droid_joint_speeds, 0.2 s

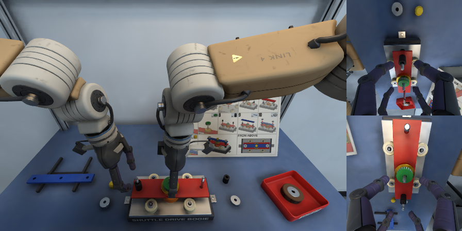R joints 121 -6 -106 92 -64 27 11, 346 4 127, 1 9 -100, -100 -1 -1, 61, tips 0 -39 146, 0 39 146. L joints 122 23 -107 115 -62 22 7, 349 117 134, 1 -20 -98, 100 2 1, 41, tips 0 29 146, 0 -29 146. Torso joints 471. Base. Camera 112 0 506, 81 -1 -59, -1 -100 0

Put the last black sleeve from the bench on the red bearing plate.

[0.19, 0.49, 0.07, 0.21, -0.09, 0.20, -0.24, 0.70, 0.000, 0.035, 0.000, 0.000, -0.035, 0.000, 0.09, 0.47, -0.22, 0.01, -0.19, 0.08, -0.57, 0.68, 0.000, 0.000, 0.000, 0.000, 0.000, 0.000, 0.000, 0.000, 0.000, 0.00]
